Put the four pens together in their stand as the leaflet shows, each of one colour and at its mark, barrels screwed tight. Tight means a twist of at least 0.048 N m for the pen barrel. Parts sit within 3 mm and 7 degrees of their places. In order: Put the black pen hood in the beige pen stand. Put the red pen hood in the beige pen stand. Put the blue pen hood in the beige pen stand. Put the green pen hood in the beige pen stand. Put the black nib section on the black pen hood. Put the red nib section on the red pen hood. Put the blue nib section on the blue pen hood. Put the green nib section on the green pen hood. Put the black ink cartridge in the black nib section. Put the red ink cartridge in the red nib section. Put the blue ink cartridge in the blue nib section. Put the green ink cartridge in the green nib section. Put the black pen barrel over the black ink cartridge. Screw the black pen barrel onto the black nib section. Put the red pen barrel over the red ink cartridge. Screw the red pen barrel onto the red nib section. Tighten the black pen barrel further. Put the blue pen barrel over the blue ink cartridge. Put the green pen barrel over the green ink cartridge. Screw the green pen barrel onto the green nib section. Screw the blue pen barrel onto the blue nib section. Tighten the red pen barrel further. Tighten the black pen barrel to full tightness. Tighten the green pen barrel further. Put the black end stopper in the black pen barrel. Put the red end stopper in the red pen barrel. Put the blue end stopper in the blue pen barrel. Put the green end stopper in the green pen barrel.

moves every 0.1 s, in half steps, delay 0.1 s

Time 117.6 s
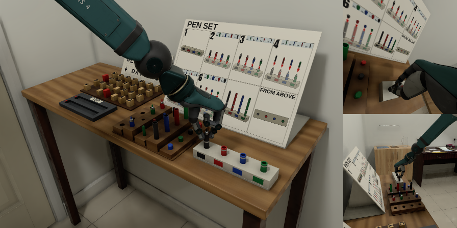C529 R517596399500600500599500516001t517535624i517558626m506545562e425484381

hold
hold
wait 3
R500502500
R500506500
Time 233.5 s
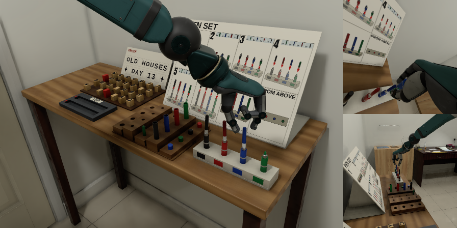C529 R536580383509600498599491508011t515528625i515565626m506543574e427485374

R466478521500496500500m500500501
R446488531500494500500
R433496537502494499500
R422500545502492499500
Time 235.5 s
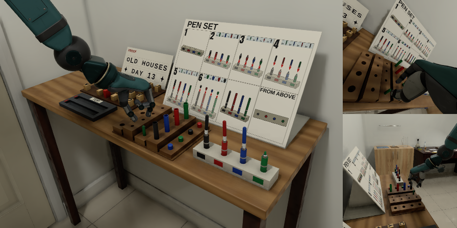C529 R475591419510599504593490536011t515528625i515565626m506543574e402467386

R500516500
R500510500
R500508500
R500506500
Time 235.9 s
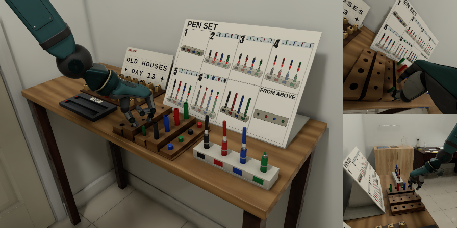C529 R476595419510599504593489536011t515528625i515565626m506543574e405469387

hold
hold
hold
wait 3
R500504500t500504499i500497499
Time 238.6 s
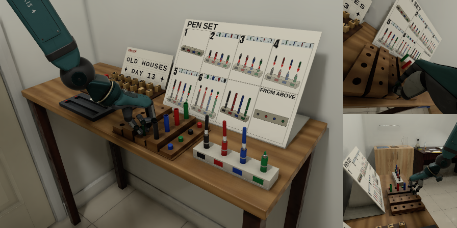C529 R476602419510599504593489536000t515537624i516555625m506543571e410473389

Rt501508498i501494498m500500497
Rt501504499i500497499m500500497
Rm500500497
R500496500m500500497
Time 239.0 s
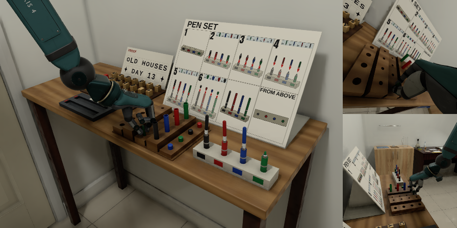C529 R476602419510599504593489536000t515537624i516556625m506544568e410473389

R500490500m500501498
R500484500
R500482500
R500478500
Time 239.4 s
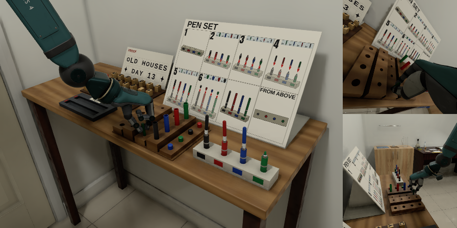C529 R476599419510599504593489536000t515537624i516556625m507545565e409472389

R500472500
R499460498
R501448497
R506436495500502500500
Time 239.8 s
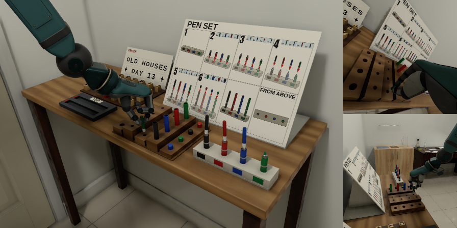C529 R476593418510599504593489536000t515537624i516556625m507545565e404468387

R513424494
R525420488502506499500
R541422475502510499500
R561440461500514500500
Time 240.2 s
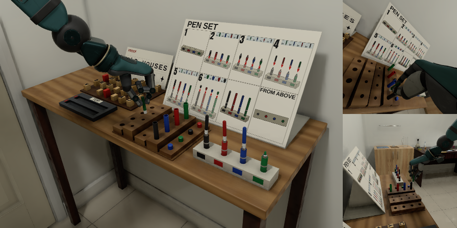C529 R481575416511599504594488532000t515537624i516556625m507545565e393462381

R577468447500516500500
R588488439500516500500
R592498437499516498500t500506498i501495498
R592500437501516497500t500507498i501493498m500500499
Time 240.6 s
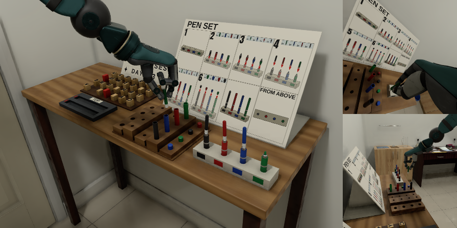C529 R496571406511599503597489522000t515537624i516556625m507545565e397463380

R590500438501516497500t500508498i501492498m500500498
R590498438501514497500t501509497i501491497
R590498434499514498500t502510496i502490496
R590498434499514498500t502511496i502490496
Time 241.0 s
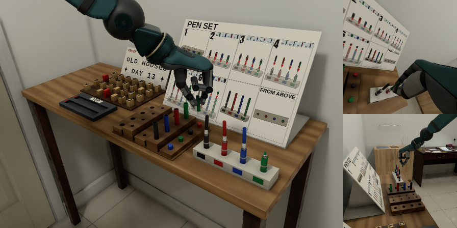C529 R514571395512599503599488512000t515538624i516555625m507545564e408469377

R593500439501512497500
R591500445501512497500t501511497
R585500445501510497500
R574508451501508497500
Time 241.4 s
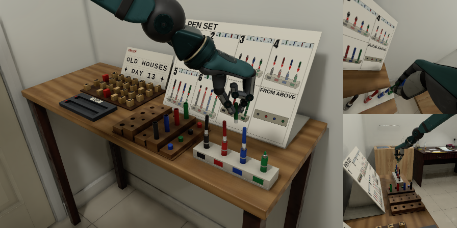C529 R533570383512599502599488503000t515538624i517555625m507545563e420478374

R562522459499506498500
R544534472499504498500
R524542481501504497500
R511538490t501508497i501492497m500500499
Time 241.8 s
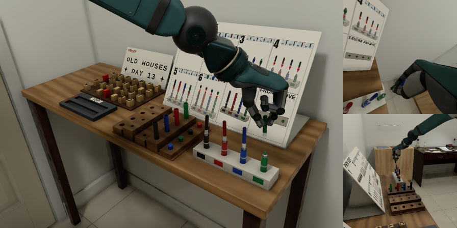C529 R545575376512599501599488499000t515538624i517555625m507545563e429488371

R503528496t500505498i500495498
R499520498t500503499i500497499m500500501
R499512498
R500508500t501504499m500500502
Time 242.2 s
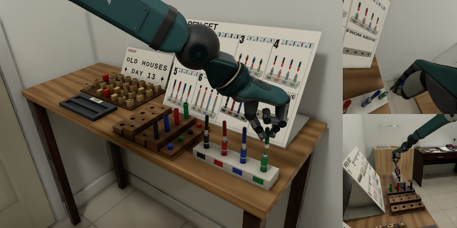C529 R545581375513599502599487498000t515537624i516556625m507545563e431491371

R500506500i501496499
R500506500
hold
hold
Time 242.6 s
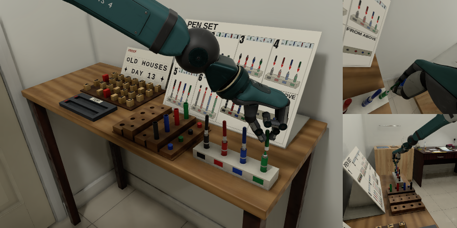C529 R545582375513599502599487498000t516537624i517556625m507545565e432492371

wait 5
R498500501498498501500
R498502501
R498502501497496499500
R500502500495496498500
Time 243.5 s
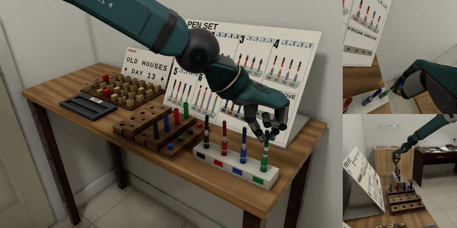C529 R545582375513599501599487499000t516537624i517556625m507545565e432492371

R498502501495494498500
R498504501
hold
hold
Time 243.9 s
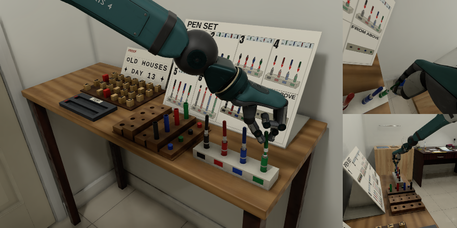C529 R545583375514599499599486502000t516537624i517556625m507545565e432492371

hold
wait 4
R500502500
hold
R500504500
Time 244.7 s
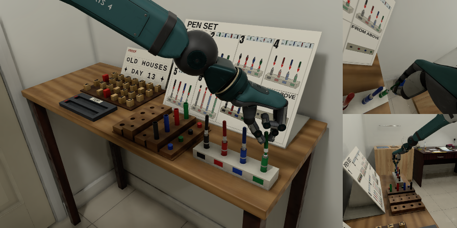C529 R545583375514599499599486502000t516537624i517556625m507545565e432492371

hold
R500504500
hold
R500504500
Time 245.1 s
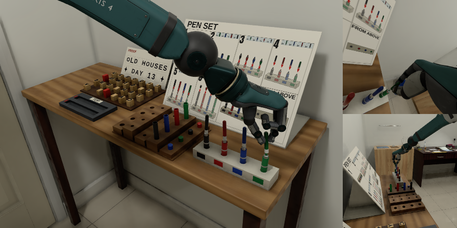C529 R545584375514599499599486502000t516537624i517556625m507545565e432492371

hold
R500504500
R499504498t501506499i501494498
Rt501507498i501492497
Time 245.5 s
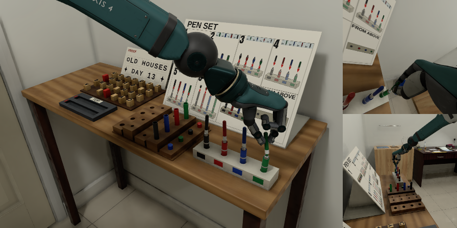C529 R545584375514599499599486502000t516537624i517556625m507545565e432492371

R500500500t501508498i501491497m500500499
Rm500500498
hold
Rt501508497i501492497
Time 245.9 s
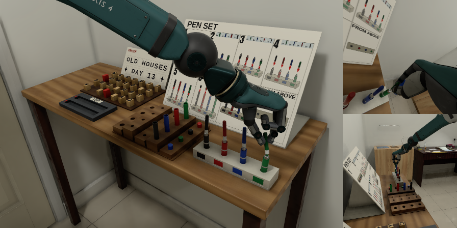C529 R545584375514599499599486502000t516538624i516555625m507545564e432492371

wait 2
Rt501504499i501496499
R502500499503502501500m500500501
R502500499506506504500m500500502
R502500499507508505500
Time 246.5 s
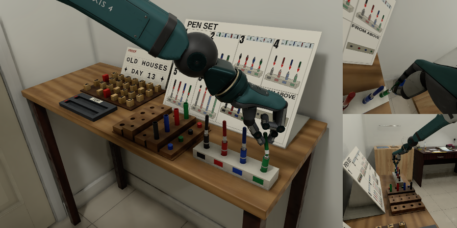C529 R545584375514599499599486502000t516537624i516555625m507545563e432493371

R502500499507508505500
R504500498509510505500
R503500496510510506500
R503500496510512506500
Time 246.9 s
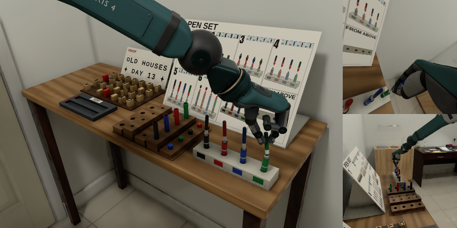C529 R545584375510599505599491494000t516537624i517555625m507545565e433494371

R501500497510512506500
R501500497508510507500
R501500497507508505500
R502502499507508505500
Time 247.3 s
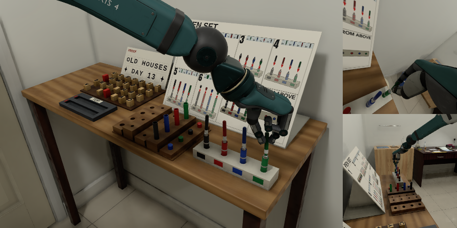C529 R546584374505599510599496486000t516537624i517555625m507545565e434495370

R500502500506506504500
R499500498504504503500
hold
hold
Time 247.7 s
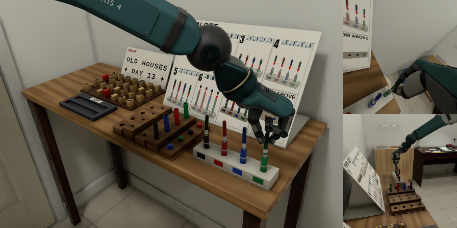C529 R545584374503599513598499481000t516537624i517555625m507545565e434496370

hold
hold
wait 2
R500502500
hold
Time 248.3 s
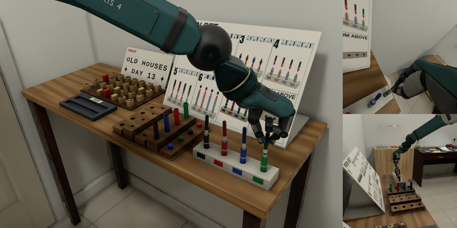C529 R545584374503599513598499481000t516537624i517555625m507545565e434496370

hold
R498504501
hold
R500504500t500506498i500495498
R502506499t501507498i501493498m500500499
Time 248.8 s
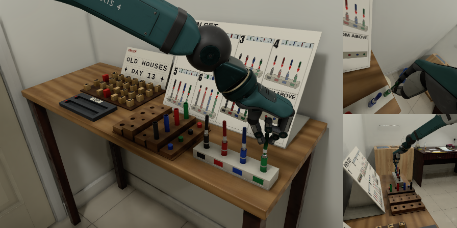C529 R545584374504599513598499481000t516537624i517555625m507545565e434496370

Rt501508497i501492497
R500500500t501510497i502490496m500500498
hold
hold
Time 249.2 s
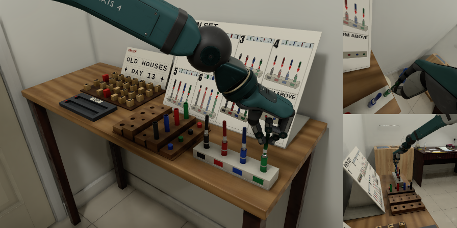C529 R545584374503599513598499481000t516538624i517555625m507545563e434496370

hold
hold
hold
R500500500497498499500t501508497i501492497
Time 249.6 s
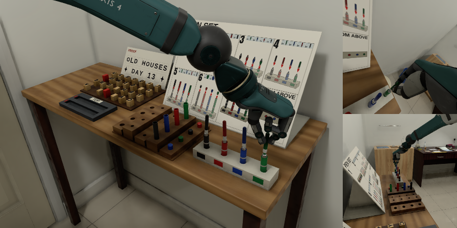C529 R545584374503599513598499481000t516538624i517555625m507545563e434496370

R500500500496496497500t500504499i500496499
R500500500495494498500m500500501
R501500502494492496500
R501500502494492496500m500500502
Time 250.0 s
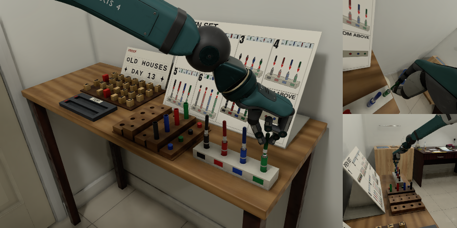C529 R545584374504599511599497485000t516537624i516555625m507545563e434495370

R501500502495494498500
hold
hold
hold
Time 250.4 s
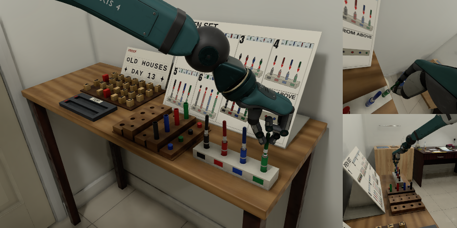C529 R546584374505600508599496489000t516537624i516555625m507545565e434495370

hold
hold
R500500500500498500500
R498500501497496499500
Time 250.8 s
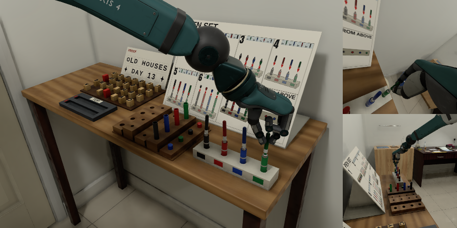C529 R546584374505600508599496489000t516537624i516555625m507545565e434495370

R498500501496494497500
R499500503494492496500
R500500504494492496500
R500502504495492498500
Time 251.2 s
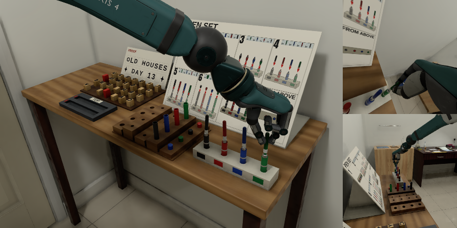C529 R545584374507600505600493493000t516537624i516555625m507545565e434495370

R499502503495494498500
hold
R500504500
hold
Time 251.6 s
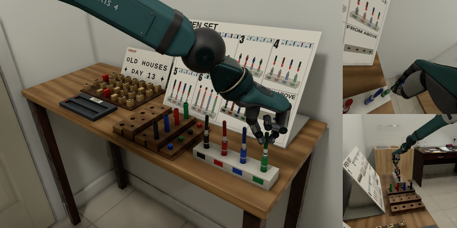C529 R545584375508600502600492497000t516537624i516555625m507545565e433494371

R500506500t500505499i501494498
Rt500507498i501492497
R500506500t500508498i501491497m500500499
R500506500t501509497i502490497m500500498
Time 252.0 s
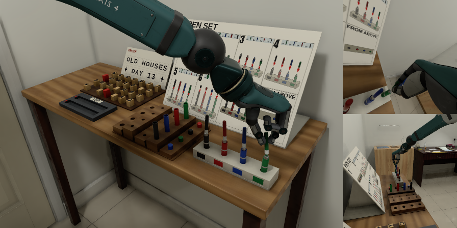C529 R545584375508600502600492497000t516538624i516555625m507545565e434494371

R500506500t501511496i502489496
R500508500t501512496i502488495
R500508500
R500508500
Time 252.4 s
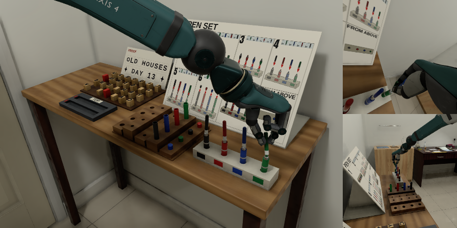C529 R545585375508600502600492497000t516538624i516554625m507545563e434495371

R498510501
hold
R500510500
R501512497
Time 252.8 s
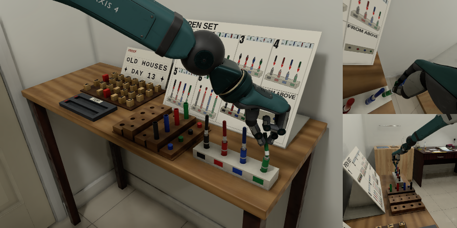C529 R545585375508600502600492497000t516538624i516554625m507545563e434495371

hold
R500500500
hold
hold
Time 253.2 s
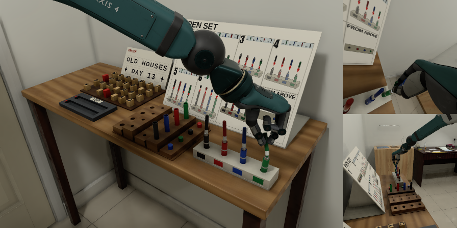C529 R545585375508600502600492497000t516538624i516554625m507545563e434495371

hold
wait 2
R499504498503502501500
R498504496504506500500
R500502496508510498500
